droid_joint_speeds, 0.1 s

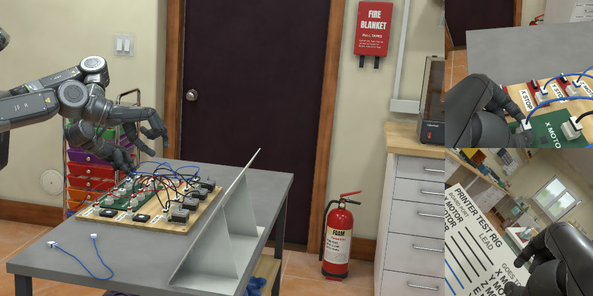R joints 143 68 -121 100 76 -37 25, 596 -355 1150, 55 0 -84, 81 25 53, 10, tips 15 29 124, 15 65 125, 6 43 74, -10 40 66, -21 39 59. L joints 120 31 -126 131 -126 96 11, 469 181 917, 60 -16 -78, -24 -97 1, 3, tips 16 -33 124, 16 -60 126, 7 -44 67, -10 -42 60, -21 -41 54. Torso joints 230. Base. Camera 709 -1684 1498, 3 97 -25, 100 -1 5

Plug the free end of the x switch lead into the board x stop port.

[0.00, 0.00, 0.00, 0.00, 0.00, 0.00, 0.00, 0.89, 0.000, 0.000, 0.000, 0.000, 0.000, 0.000, 0.000, 0.000, 0.000, 0.000, 0.000, 0.000, 0.000, 0.000, 0.000, 0.00, 0.00, 0.00, 0.00, 0.00, 0.00, 0.00, 1.00, 0.000, -0.010, 0.000, 0.000, 0.000, 0.000, 0.000, 0.000, 0.000, 0.000, 0.000, 0.000, 0.000, 0.000, 0.000, 0.000, 0.000, 0.000, 0.00]
